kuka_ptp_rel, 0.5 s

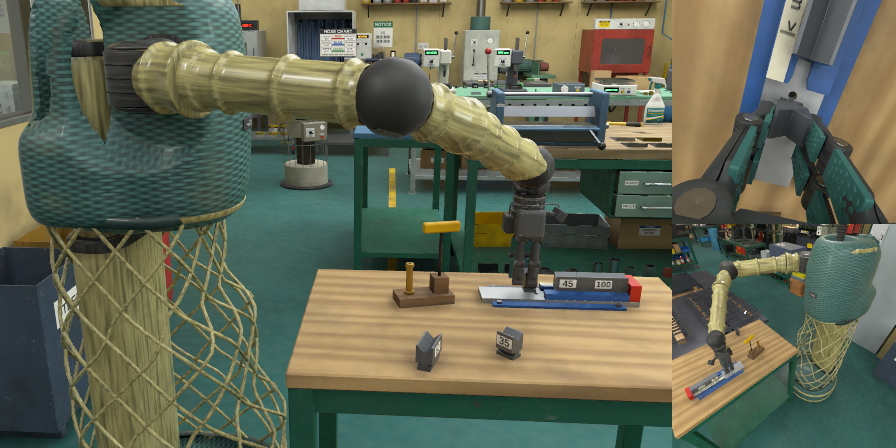R joints 90 26 69 86 91 69 55, 807 -45 58, 0 0 -100, 9 -100 0, 29. Torso joints 777. Base. Camera 632 -1389 563, -16 94 -29, 99 17 -1

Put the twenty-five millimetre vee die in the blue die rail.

PTP_REL {A1 -0.36, A2 -0.28, A3 -0.13, A4 -0.66, A5 -0.08, A6 -0.29, A7 -0.30}
GRIP(0.0)
